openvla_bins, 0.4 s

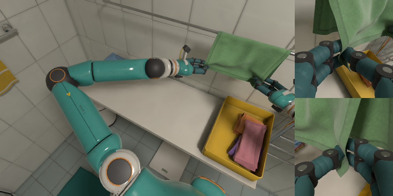R 426 -67 644, -26 -62 74, 95 -5 30, 0, tips 0 -5 147, 12 4 147, -12 4 148. L 233 -129 680, 90 -11 43, 41 58 -70, 0, tips 0 6 146, 12 -4 147, -12 -4 147. Base. Camera 1667, -2 -61 -79

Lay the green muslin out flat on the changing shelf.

108 143 105 109 144 150 0 128 128 128 128 128 128 128 128 128 125 128 128 122 122 128 0 128 128 128 128 128 128 128 128 128 128 128 128
